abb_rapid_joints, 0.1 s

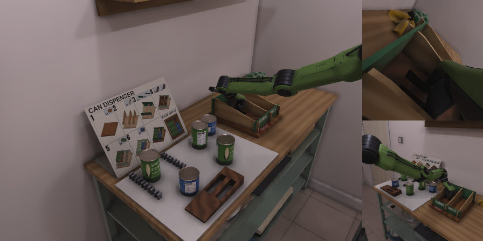R joints 33 45 34 -93 101, 351 -656 844, -10 6 -99, -73 -69 3, 9, tips 15 29 124, 15 64 126, 7 42 71, -10 40 65. Torso joints 756. Base. Camera 675 553 1541, -3 -86 -52, -100 4 -2
MoveAbsJ [32.8,44.7,34.5,-93.2,100.9], vmax, fine, tool0;
g_MoveTo 8.9;
Set_thumb [14.6,29.4,124.3];
Set_index [15.1,64.2,126.0];
Set_middle [6.7,42.3,71.4];
Set_ring [-10.0,39.8,65.4];
Set_torso [755.9];
Set_base [0.0,0.0,0.0];

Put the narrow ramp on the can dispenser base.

MoveAbsJ [32.8,44.7,34.3,-93.0,100.9], vmax, fine, tool0;
g_MoveTo 8.5;
Set_thumb [14.7,29.4,124.3];
Set_index [14.9,63.7,125.9];
Set_middle [5.9,43.0,72.0];
Set_ring [-10.0,39.6,65.9];
Set_torso [762.7];
